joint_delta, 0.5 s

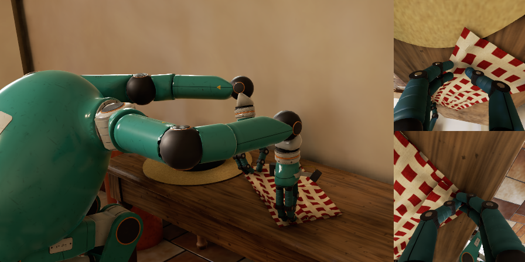R joints -35 77 74 107 -85 83 -21, 369 -590 484, 0 0 -100, -94 -34 0, 0, tips 0 -5 146, 12 3 146, -12 5 148. L joints 145 -14 -78 14 -70 79 50, 525 -326 487, -18 -31 -93, 98 -14 -14, 20, tips 0 19 145, 12 -18 147, -12 -18 146. Torso joints 16. Camera -741 -1545 1243, 62 71 -34, 73 -68 -8

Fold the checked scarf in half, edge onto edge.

R500501498500499498500500t500511495i500494497m500489495 L499486451472550493481499t500500500i500500500m500499500 T502
